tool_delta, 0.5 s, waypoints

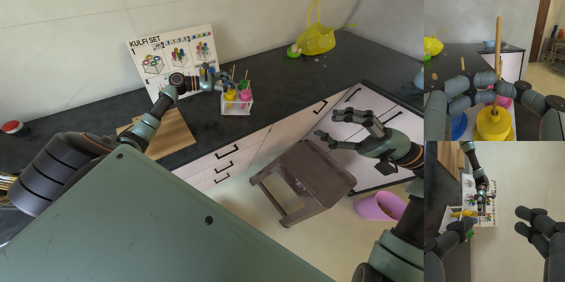R 312 293 237, -85 0 53, 0 -100 0, 52, tips 0 -35 146, 12 34 147, -12 34 147. L 91 374 553, 99 0 11, 11 1 -99, 0, tips 0 9 129, 12 -6 130, -12 -5 130. Base. Head 32 57. Camera 544, 0 84 54, 100 0 0

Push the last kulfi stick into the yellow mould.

R500500500500500500501t500500500i500500500m500500500 L488501499500500500501t500498499i500502499m500501499 B500500500
